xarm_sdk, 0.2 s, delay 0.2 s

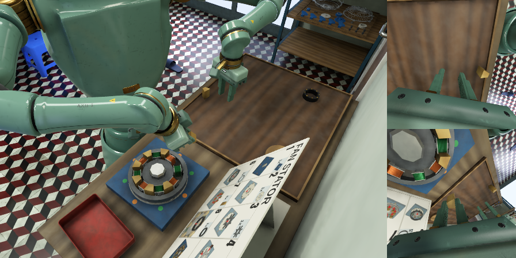R 465 55 947, -15 53 -84, -97 8 22, 18. L 337 268 909, 1 -1 -100, -99 -17 0, 34. Base. Camera 863 -155 1491, -57 33 -75, 48 88 1
right.set_servo_cartesian([465.1, 54.7, 947.4, 165.2, 30.0, -102.2])
right.set_gripper_position(138)
left.set_servo_cartesian([337.2, 267.8, 909.1, -179.8, -0.5, -80.4])
left.set_gripper_position(261)
base.move(0.0, 0.0, 0.0)

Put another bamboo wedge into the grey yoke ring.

right.set_servo_cartesian([469.0, 45.9, 948.9, 164.8, 22.6, -117.9])
right.set_gripper_position(74)
left.set_servo_cartesian([337.2, 267.8, 909.0, -179.7, -0.5, -80.3])
base.move(0.1, -0.1, 0.0)
